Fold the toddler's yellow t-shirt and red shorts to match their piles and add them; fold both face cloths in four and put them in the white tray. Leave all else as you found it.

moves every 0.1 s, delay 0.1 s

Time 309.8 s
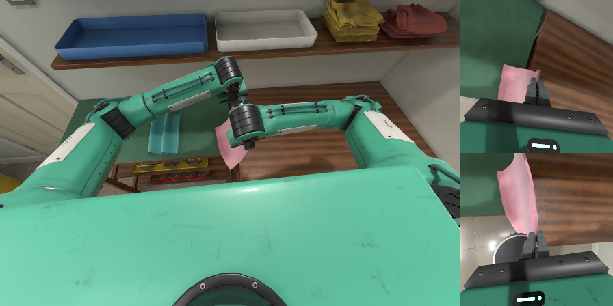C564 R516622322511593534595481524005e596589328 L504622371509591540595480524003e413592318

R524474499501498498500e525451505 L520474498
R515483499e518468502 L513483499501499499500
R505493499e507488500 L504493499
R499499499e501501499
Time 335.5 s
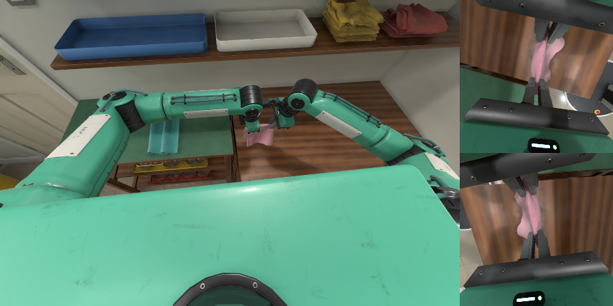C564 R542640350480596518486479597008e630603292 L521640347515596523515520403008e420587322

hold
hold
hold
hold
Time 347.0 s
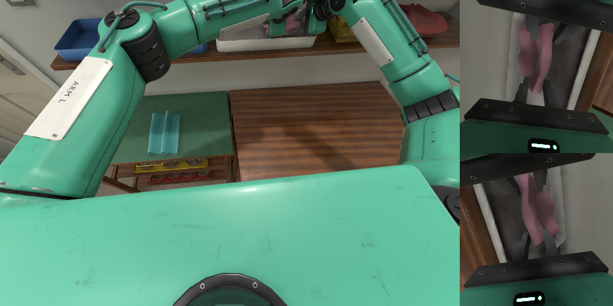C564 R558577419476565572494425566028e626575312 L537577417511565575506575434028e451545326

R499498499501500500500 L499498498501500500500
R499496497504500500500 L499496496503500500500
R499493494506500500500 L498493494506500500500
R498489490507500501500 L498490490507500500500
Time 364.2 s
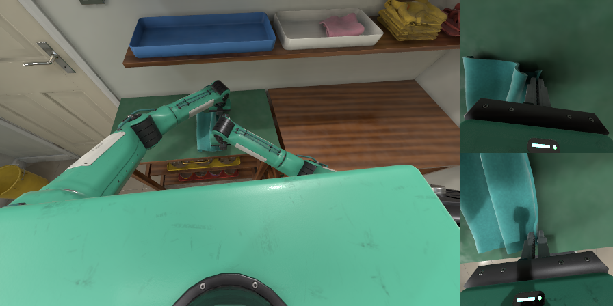C564 R487676344494598519599505509006e572639293 L482676395493598519599505509003e426602316

R502490491501499498500 L501490492502499497500
R504486489501499497495 L504486489503499496500e482499498
R506484489501499496500 L505482488504499497500
R506482489501499496500 L505481488503499497500
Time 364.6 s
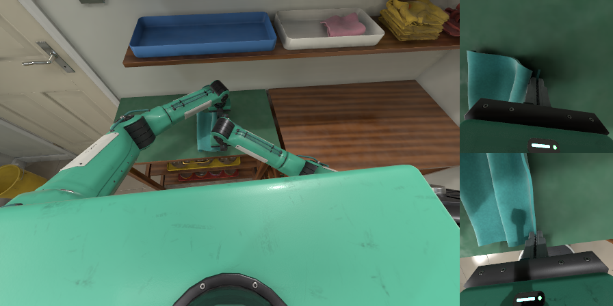C564 R489671340497598520599501510003e574639292 L484671391497597523599501510003e420602314

R505482489501499497500 L504483489503499497500
R505483490501499497500 L503485490503498497500
R504485491501499496500 L504486490503498497500
R503491494e500496506 L503490493502499497500
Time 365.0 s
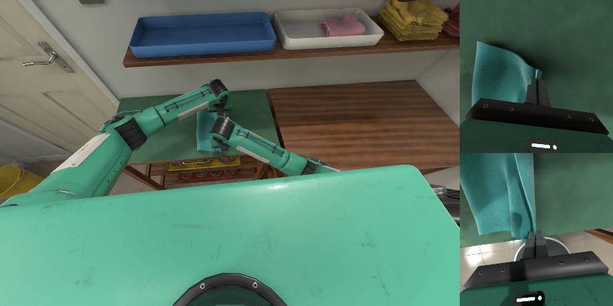C564 R491664336502598522599495512003e574638294 L485664387501596528599495512003e414602313

R501496497
hold
L500500499
hold
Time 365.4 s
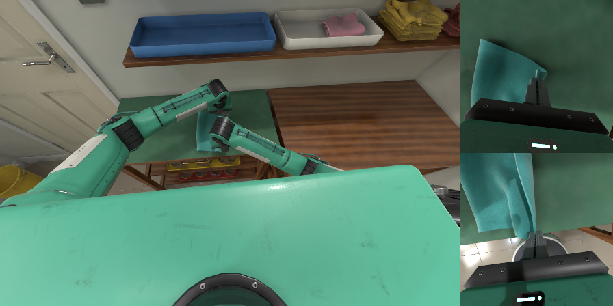C564 R492664336502598521599495512003e574637295 L485664387502596528599495512003e413603313

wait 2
R499500499
hold
L500499498
hold
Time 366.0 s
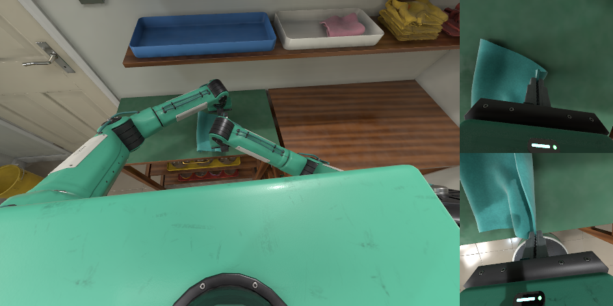C564 R491664336502598521599495512003e574637295 L485664387502596528599495512003e413603313

hold
hold
R503488490501498498500 L501488491502499499500
R506477482502497497500 L502476483504498497500
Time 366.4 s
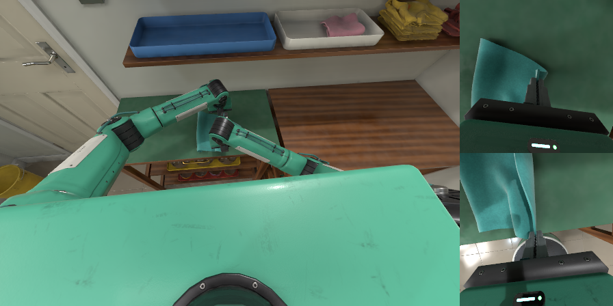C564 R492662334503598522599494513003e574637294 L486662385502596529599494513003e411603312

R508471479503497496500 L503470478504497496500
R508471480503498496500e508482524 L504471479504497496500e485496498
R508472484503498496500e516463546 L505472483504497497500
R510473488503497496500e517452552 L505473487504497497500
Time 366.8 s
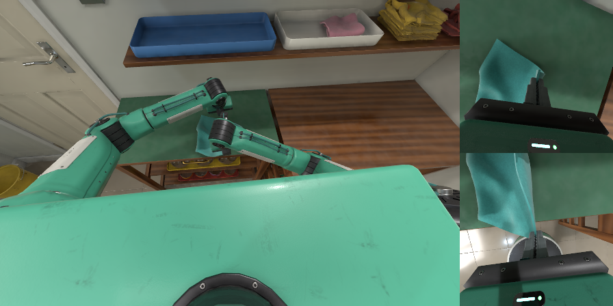C564 R495650327507596527598489516003e578630304 L487650378505593535598488516003e404601311

R512474490501498497500e514454544 L505474489503497497500
R512474490501498498500e512459534 L505473490502498498500
R512474491501498498500e510462528 L507472492502498499500
R513473492501498498500e510462526 L510472494502498499500
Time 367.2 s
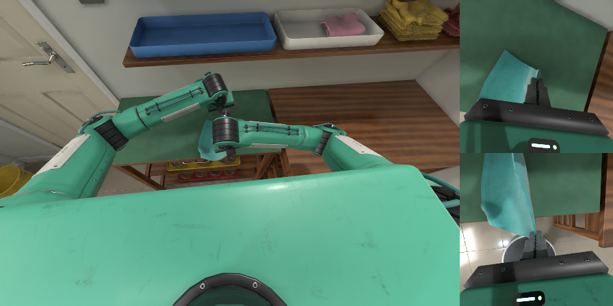C564 R501638322509595531597484519003e583613319 L490638373507592540597484519003e403599312

R514473493501498498500e510463523 L512473494501498498500
R516473494501498498500e511465519 L512473494501497498500
R517473495501498498500e513465516 L513473495
R519474496501498498500e516459515 L516474495502498499500
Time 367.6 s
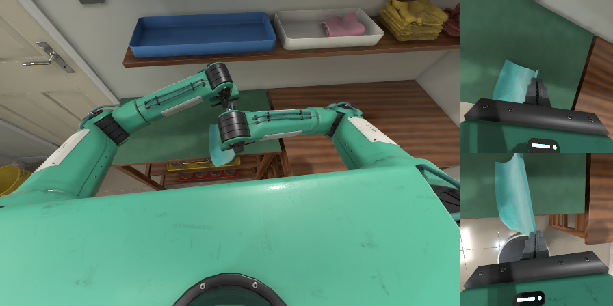C564 R508627320510594533596482522003e587597328 L496626371507591541596482522003e406595315

R520474497501498498500e519452515 L517474496502497499500
R520474498501497499500e521450511 L517474497502497498500
R521473499501497499500e523449507 L518475498
R520474500501498498500e521452504 L517476499502498499500
